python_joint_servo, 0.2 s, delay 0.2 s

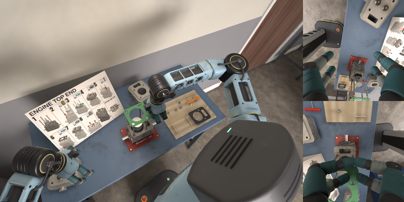R joints 103 38 -95 117 -79 89 84, 389 -93 254, 0 -1 -100, -100 10 0, 0, tips 19 -4 108, 19 6 108, -19 13 109, -19 -15 109. L joints 92 85 -78 129 -74 92 53, 363 274 282, 3 -20 -98, 99 14 0, 82, tips 19 49 131, 19 -49 131, -19 -49 131, -19 49 131. Torso joints 730. Base. Camera 135 154 923, 41 -35 -84, -58 -81 6
right.servo_j([1.801, 0.667, -1.659, 2.044, -1.387, 1.549, 1.462])
right.gripper.move(0.000)
right.move_thumb(0.019, -0.004, 0.108)
right.move_index(0.019, 0.006, 0.108)
right.move_middle(-0.019, 0.013, 0.109)
right.move_ring(-0.019, -0.015, 0.109)
left.servo_j([1.603, 1.479, -1.357, 2.243, -1.291, 1.597, 0.929])
left.gripper.move(0.082)
left.move_thumb(0.019, 0.049, 0.131)
left.move_index(0.019, -0.049, 0.131)
left.move_middle(-0.019, -0.049, 0.131)
left.move_ring(-0.019, 0.049, 0.131)
torso.move(0.730)
base.move(0.000, 0.000, 0.000)

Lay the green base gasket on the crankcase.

right.servo_j([1.777, 0.672, -1.677, 2.060, -1.420, 1.521, 1.481])
right.move_thumb(0.019, 0.003, 0.102)
right.move_index(0.019, -0.006, 0.098)
right.move_middle(-0.019, -0.002, 0.097)
right.move_ring(-0.019, 0.000, 0.098)
left.gripper.move(0.083)
left.move_thumb(0.019, 0.050, 0.131)
